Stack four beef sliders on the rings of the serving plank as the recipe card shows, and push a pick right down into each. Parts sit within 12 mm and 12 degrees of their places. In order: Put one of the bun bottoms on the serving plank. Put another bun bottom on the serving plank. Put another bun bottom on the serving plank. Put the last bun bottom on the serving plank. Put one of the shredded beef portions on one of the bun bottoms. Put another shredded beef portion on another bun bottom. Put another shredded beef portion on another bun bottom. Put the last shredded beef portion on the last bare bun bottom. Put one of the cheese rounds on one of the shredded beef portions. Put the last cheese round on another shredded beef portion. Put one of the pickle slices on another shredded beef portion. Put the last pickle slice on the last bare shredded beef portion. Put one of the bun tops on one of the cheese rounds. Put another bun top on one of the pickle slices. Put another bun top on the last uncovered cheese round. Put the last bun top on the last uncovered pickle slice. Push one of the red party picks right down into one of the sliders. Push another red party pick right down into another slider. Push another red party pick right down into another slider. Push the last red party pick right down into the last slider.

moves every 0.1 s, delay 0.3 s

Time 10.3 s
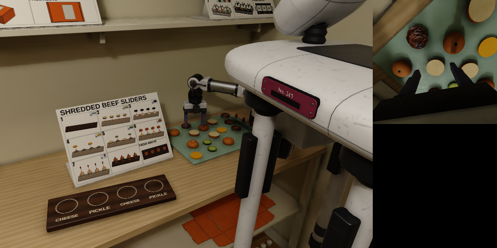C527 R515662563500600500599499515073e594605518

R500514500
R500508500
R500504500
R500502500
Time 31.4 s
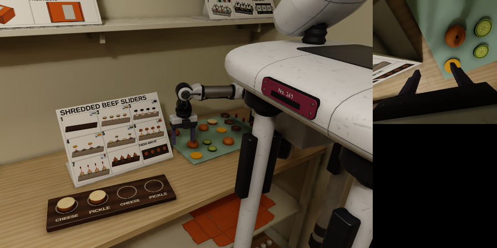C527 R503657515500600499595500532073e593600518

R528501548500502499500e512504495
R527500548501502500496e509504496
R526500548501502500507e505503498
R525500548501502500500
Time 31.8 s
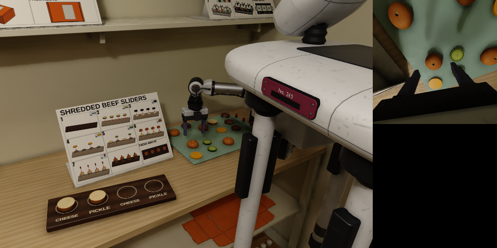C527 R515657536500600499596500529076e603601515

R524500548501502500500
R523500549501502500500
R523501550501502500500
R522502550
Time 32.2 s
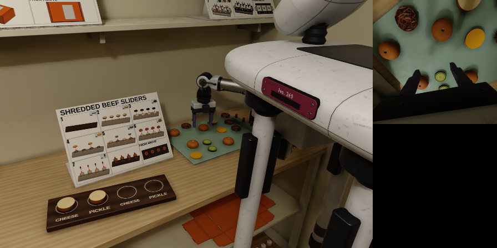C527 R526657557500600499596500526072e605602514

R521505548501501499500
R519507543
R514510532
R508511520
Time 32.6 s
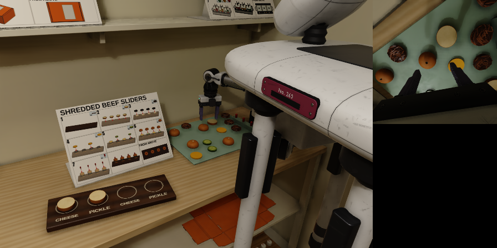C527 R536658579500600499597501524072e600603516

R503508509
hold
hold
hold
